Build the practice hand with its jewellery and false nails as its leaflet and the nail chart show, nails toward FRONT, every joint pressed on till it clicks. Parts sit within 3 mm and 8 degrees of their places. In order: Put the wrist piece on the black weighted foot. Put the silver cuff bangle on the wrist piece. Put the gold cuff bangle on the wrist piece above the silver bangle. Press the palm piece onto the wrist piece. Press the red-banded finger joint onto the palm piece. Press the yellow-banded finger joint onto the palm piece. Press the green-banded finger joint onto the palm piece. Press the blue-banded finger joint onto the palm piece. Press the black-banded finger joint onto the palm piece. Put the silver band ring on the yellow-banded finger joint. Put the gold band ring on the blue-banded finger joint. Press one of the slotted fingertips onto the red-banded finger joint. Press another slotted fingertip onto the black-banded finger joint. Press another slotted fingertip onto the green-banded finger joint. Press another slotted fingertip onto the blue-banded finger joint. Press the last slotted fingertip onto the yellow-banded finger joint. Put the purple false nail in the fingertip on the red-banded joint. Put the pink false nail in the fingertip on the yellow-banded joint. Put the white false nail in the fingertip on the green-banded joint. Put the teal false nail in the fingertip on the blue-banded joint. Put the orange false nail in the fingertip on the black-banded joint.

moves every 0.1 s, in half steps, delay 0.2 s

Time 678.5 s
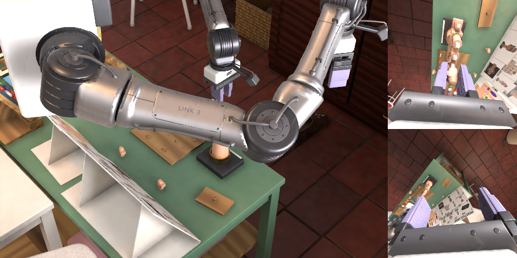C544 R569693505500600500514500401094e528680442 L513762564500600500427500432021e488683635

hold
L502504500500498500500
L504508500
L504510498
L502510498502500500500
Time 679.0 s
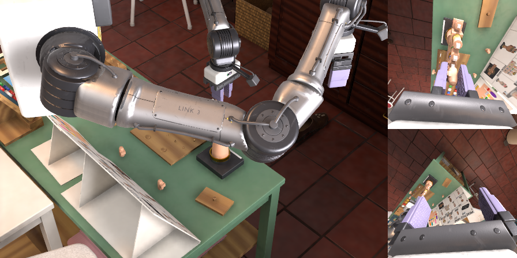C544 R569693505500600500514500401094e528680442 L513763564500600500428500431021e489683634

L500510500
L500508500
hold
L498508500
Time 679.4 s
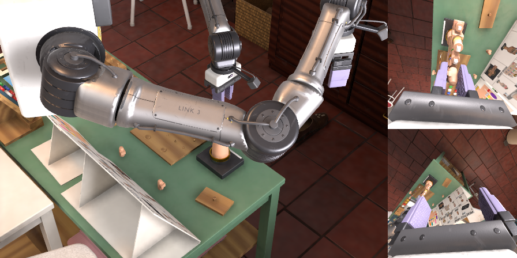C544 R569693505500600500514500401094e528680442 L513764564500600501428500431021e489684633

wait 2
L498498500
L498488500
L500486500
L500492500498502500500
L500498500
